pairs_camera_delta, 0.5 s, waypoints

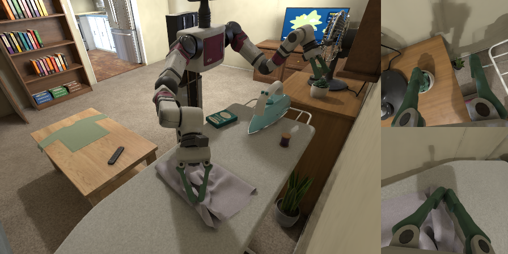R 14 169 492, 7 91 -40, -100 7 0, 2. L 630 -258 974, 44 90 3, -74 38 -56, 100. Camera 1367, -6 -82 -57

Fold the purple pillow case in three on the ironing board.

R: position x=+66 y=-42 z=+3 rotation rx=-0.3 ry=-7.0 rz=-4.8 grip=+3 | L: position x=+0 y=+0 z=+0
